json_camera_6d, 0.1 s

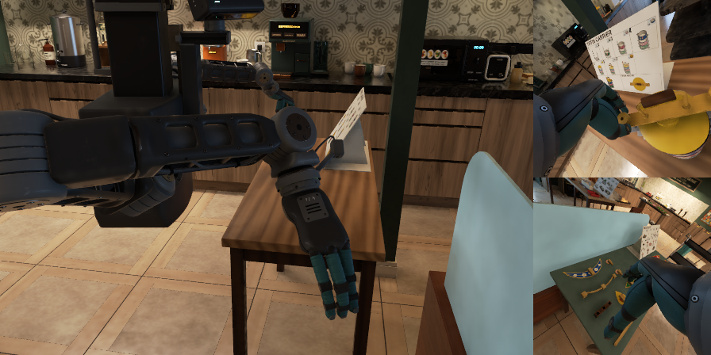R 95 151 651, 13 90 42, 27 38 -89, 96, tips 15 -12 123, 21 106 124, 4 106 125, -13 107 122. L 72 -226 1787, -1 92 38, -79 23 -57, 20, tips 16 -30 124, 24 -64 125, 6 -65 125, -10 -40 60. Base. Camera 1438, 0 -93 -38
{"right": {"position": [0.095, 0.151, 0.651], "rotation": [0.954, -0.231, 0.193, 0.271, 0.377, -0.886], "gripper": 0.096, "thumb": [0.015, -0.012, 0.123], "index": [0.021, 0.106, 0.124], "middle": [0.004, 0.106, 0.125], "ring": [-0.013, 0.107, 0.122]}, "left": {"position": [0.072, -0.226, 1.787], "rotation": [0.615, 0.305, -0.728, -0.789, 0.229, -0.570], "gripper": 0.020, "thumb": [0.016, -0.030, 0.124], "index": [0.024, -0.064, 0.125], "middle": [0.006, -0.065, 0.125], "ring": [-0.010, -0.040, 0.060]}, "base": [0.000, 0.000, 0.000]}

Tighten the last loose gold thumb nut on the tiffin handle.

{"right": {"position": [0.095, 0.151, 0.651], "rotation": [0.954, -0.231, 0.193, 0.271, 0.376, -0.886], "gripper": 0.096, "thumb": [0.015, -0.012, 0.123], "index": [0.021, 0.106, 0.124], "middle": [0.004, 0.106, 0.125], "ring": [-0.013, 0.107, 0.122]}, "left": {"position": [0.072, -0.226, 1.786], "rotation": [0.294, 0.363, -0.884, -0.956, 0.105, -0.275], "gripper": 0.005, "thumb": [0.015, -0.040, 0.121], "index": [0.023, -0.058, 0.124], "middle": [0.006, -0.059, 0.123], "ring": [-0.010, -0.041, 0.058]}, "base": [0.000, 0.000, 0.000]}
